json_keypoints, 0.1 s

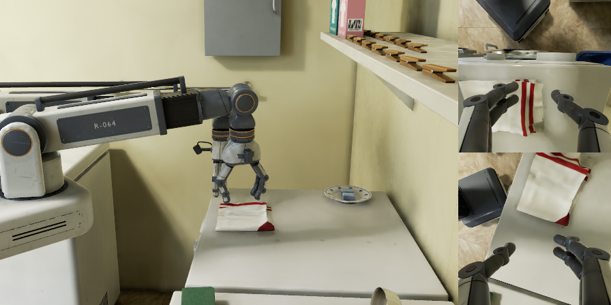R 471 -404 125, 6 7 -100, 95 -31 3, 60, tips 0 -39 145, 12 38 146, -12 38 147. L 575 -202 60, -5 -3 -100, 73 68 -6, 51, tips 0 35 146, 12 -33 147, -12 -33 147. Camera -296 -1256 575, 62 73 -28, 76 -65 -1
{"right": {"points": [463.9, -413.0, 245.0, 432.7, -392.0, 124.3, 508.6, -416.9, 126.7], "thumb": [0.0, -39.2, 145.2], "index": [11.5, 37.9, 146.4], "middle": [-11.5, 37.8, 146.6]}, "left": {"points": [580.6, -197.9, 179.5, 600.7, -177.6, 57.6, 548.7, -226.4, 61.8], "thumb": [0.0, 35.2, 145.8], "index": [11.5, -33.4, 146.7], "middle": [-11.5, -33.4, 146.8]}}

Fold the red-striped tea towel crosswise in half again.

{"right": {"points": [464.0, -413.1, 244.9, 432.5, -392.0, 124.2, 508.9, -417.0, 126.6], "thumb": [0.0, -39.4, 145.2], "index": [11.5, 38.5, 146.4], "middle": [-11.5, 38.4, 146.6]}, "left": {"points": [580.3, -197.1, 180.1, 603.4, -173.8, 57.9, 545.3, -228.3, 62.6], "thumb": [0.0, 38.7, 145.7], "index": [11.5, -37.5, 146.5], "middle": [-11.5, -37.5, 146.7]}}
